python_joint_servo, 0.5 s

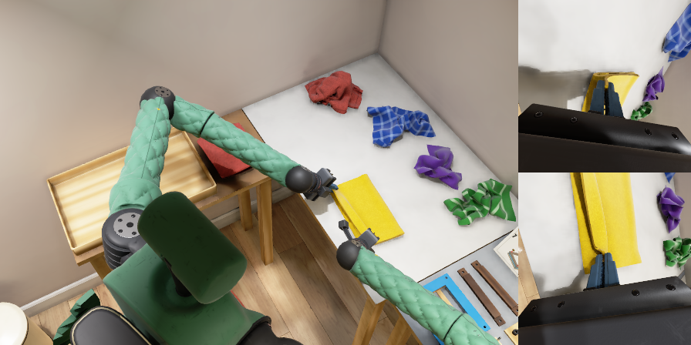R joints 71 46 -102 128 15 -71 20, 672 -94 35, 71 14 -69, 70 -26 67, 3. L joints 78 46 -105 118 -152 55 -15, 755 109 33, 63 -23 -74, 70 -25 67, 4. Torso joints 688. Base. Camera -148 -445 1620, 40 41 -82, 67 -74 -4
right.servo_j([1.231, 0.804, -1.774, 2.229, 0.261, -1.240, 0.357])
right.gripper.move(0.003)
left.servo_j([1.362, 0.805, -1.828, 2.052, -2.652, 0.956, -0.260])
left.gripper.move(0.004)
torso.move(0.688)
base.move(0.000, 0.000, 0.000)

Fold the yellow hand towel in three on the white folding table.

right.servo_j([1.231, 0.805, -1.774, 2.228, 0.262, -1.238, 0.357])
right.gripper.move(0.018)
left.servo_j([1.362, 0.806, -1.829, 2.052, -2.652, 0.955, -0.260])
left.gripper.move(0.013)
